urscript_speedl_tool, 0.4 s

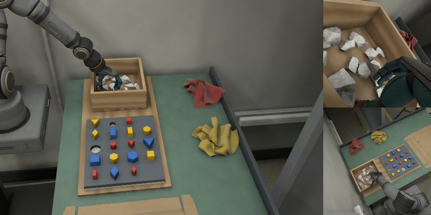R -176 822 1011, -11 99 -8, 94 13 32, 42, tips 13 12 104, 18 67 105, 4 66 105. Base. Camera 897, 3 67 74, 100 -5 0

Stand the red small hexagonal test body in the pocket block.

speedl(in_tool([-0.016, -0.018, 0.008, 0.04, -0.01, 0.16]), a=5)
rq_move(122)
set_thumb([0.000, 0.000, 0.000])
set_index([0.000, 0.000, 0.000])
set_middle([0.000, 0.000, 0.000])
set_base([0.000, 0.000, 0.000])
